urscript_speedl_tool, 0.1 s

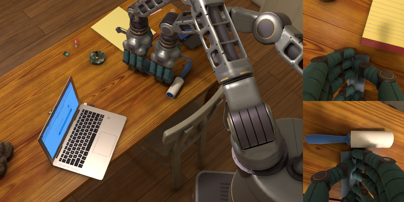R 98 1649 1217, -2 100 0, -48 -1 -88, 0, tips 0 -11 229, 37 8 232, 0 16 235, -37 7 232. L -25 1650 1284, 1 100 -1, 48 1 88, 0, tips 0 10 229, 37 -9 232, 0 -16 234, -37 -9 232. Camera 1679, 2 84 54, 100 -2 0

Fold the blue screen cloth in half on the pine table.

speedl(in_tool([0.003, -0.011, 0.000, 0.00, 0.00, 0.00]), a=5) # right
rq_move(254) # right
set_thumb([0.000, -0.047, 0.029]) # right
set_index([0.000, 0.025, 0.019]) # right
set_middle([0.000, 0.021, 0.020]) # right
set_ring([0.000, 0.026, 0.010]) # right
speedl(in_tool([-0.004, 0.012, 0.001, 0.00, 0.00, 0.00]), a=5) # left
rq_move(254) # left
set_thumb([0.000, 0.047, 0.020]) # left
set_index([0.000, -0.025, 0.009]) # left
set_middle([0.000, -0.021, 0.000]) # left
set_ring([0.000, -0.025, 0.009]) # left
